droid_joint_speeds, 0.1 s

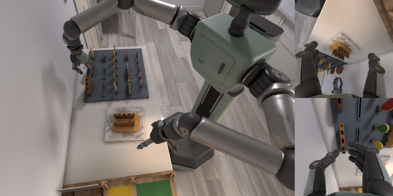R joints 116 39 -141 63 -71 34 -45, 617 -462 179, -3 1 -100, -90 43 3, 24, tips 0 -22 145, 23 20 147, 0 20 147, -23 20 147. L joints 104 45 -105 117 -56 8 -2, 503 84 184, 10 -41 -91, 97 24 0, 126, tips 0 76 145, 23 -74 147, 0 -74 147, -23 -74 147. Torso joints 729. Base. Camera 725 344 954, -34 -48 -81, -84 53 4

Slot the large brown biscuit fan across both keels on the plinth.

[-0.06, 0.03, 0.02, 0.02, 0.05, -0.05, 0.03, 0.78, 0.000, -0.023, 0.001, 0.000, 0.024, 0.000, 0.000, 0.025, 0.000, 0.000, 0.029, 0.001, 0.00, 0.00, 0.00, 0.00, 0.00, 0.00, 0.00, 0.00, 0.000, 0.000, 0.000, 0.000, 0.000, 0.000, 0.000, 0.000, 0.000, 0.000, 0.000, 0.000, 0.000, 0.000, 0.000, 0.00]
